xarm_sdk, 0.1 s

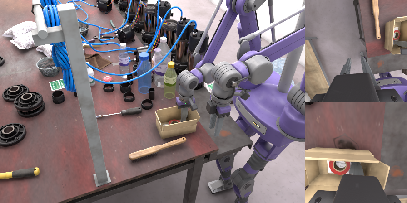R 367 -97 28, 0 0 -100, -99 13 0, 0. L 394 170 241, 0 0 -100, -11 -99 0, 29. Camera 853 718 972, -28 -70 -66, -93 37 0
right.set_servo_cartesian([367.4, -96.8, 28.3, 180.0, 0.1, -97.6])
right.set_gripper_position(0)
left.set_servo_cartesian([394.2, 170.5, 241.2, 179.8, 0.2, -6.3])
left.set_gripper_position(308)

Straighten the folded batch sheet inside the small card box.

right.set_servo_cartesian([367.4, -97.0, 23.5, 179.9, -0.3, -98.0])
right.set_gripper_position(5)
